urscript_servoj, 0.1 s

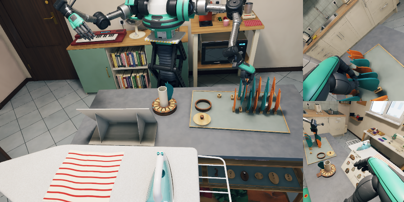R joints 81 26 -21 54 82 -113 -18, 533 -212 1339, -34 26 -90, 59 81 1, 96, tips 15 -12 123, 21 106 124, 4 106 125, -13 107 122, -28 104 102. L joints 11 92 -33 88 -124 79 -67, 325 667 1011, 0 1 -100, 26 -96 -1, 0, tips 15 -41 124, 16 -55 126, 6 -44 66, -10 -41 59, -21 -40 54. Torso joints 406. Base. Camera 1414 710 1764, -65 -42 -63, -45 88 -13
servoj([1.4203, 0.4540, -0.3648, 0.9414, 1.4279, -1.9765, -0.3185]) # right
rq_move(0) # right
set_thumb([0.015, -0.012, 0.123]) # right
set_index([0.021, 0.106, 0.124]) # right
set_middle([0.004, 0.106, 0.125]) # right
set_ring([-0.013, 0.107, 0.122]) # right
set_little([-0.028, 0.104, 0.102]) # right
servoj([0.1923, 1.6109, -0.5839, 1.5392, -2.1637, 1.3788, -1.1665]) # left
rq_move(255) # left
set_thumb([0.015, -0.041, 0.124]) # left
set_index([0.016, -0.055, 0.126]) # left
set_middle([0.006, -0.044, 0.066]) # left
set_ring([-0.010, -0.041, 0.059]) # left
set_little([-0.021, -0.040, 0.054]) # left
set_torso([0.406])
set_base([0.000, 0.000, 0.0000])

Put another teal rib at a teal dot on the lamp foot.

servoj([0.2283, 1.7335, -0.5557, 1.5933, -2.0511, 1.4275, -1.2151]) # left
set_thumb([0.016, -0.047, 0.123]) # left
set_index([0.017, -0.049, 0.124]) # left
set_ring([-0.010, -0.042, 0.059]) # left
set_little([-0.020, -0.040, 0.054]) # left
